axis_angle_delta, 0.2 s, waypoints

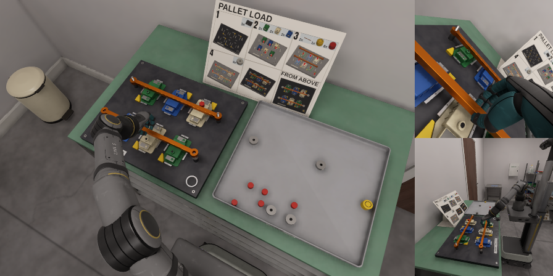R 412 444 90, 0 -2 -100, 100 -1 0, 11, tips 13 27 104, 20 50 105, 5 51 105. Base. Camera 162 25 869, 36 26 -90, 47 -88 -7

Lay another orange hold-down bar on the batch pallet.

position: -0.1 0.0 0.0; gripper: 0.0; thumb: 0.0 0.5 -0.2; index: -0.1 -0.3 -0.1; middle: 0.0 -0.2 -0.1
base: 0.0 0.0 0.0
